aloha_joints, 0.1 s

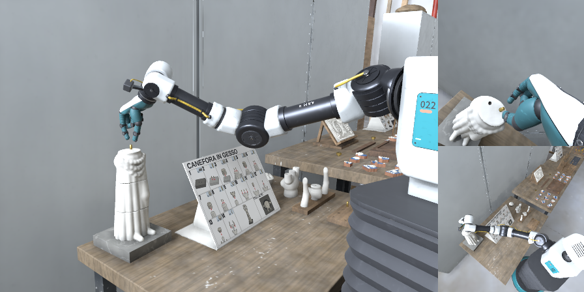R joints 47 54 64 15 -85 37, 457 -726 358, 3 -3 -100, 42 -91 4, 9, tips 15 30 124, 16 63 125, 6 45 64, -10 42 57, -22 41 52. Torso joints 358. Base. Camera 781 361 585, -50 -84 -22, -86 51 1
[0.819, 0.944, 1.113, 0.268, -1.490, 0.637, 0.09, 0.015, 0.030, 0.124, 0.016, 0.063, 0.125, 0.006, 0.045, 0.064, -0.010, 0.042, 0.057, -0.022, 0.041, 0.052, 0.358, 0.000, 0.000, 0.000]

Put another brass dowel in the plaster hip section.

[0.805, 0.936, 1.212, 0.254, -1.578, 0.676, 0.13, 0.015, 0.027, 0.124, 0.015, 0.067, 0.125, 0.006, 0.044, 0.071, -0.010, 0.041, 0.061, -0.021, 0.039, 0.057, 0.358, 0.000, 0.000, 0.000]
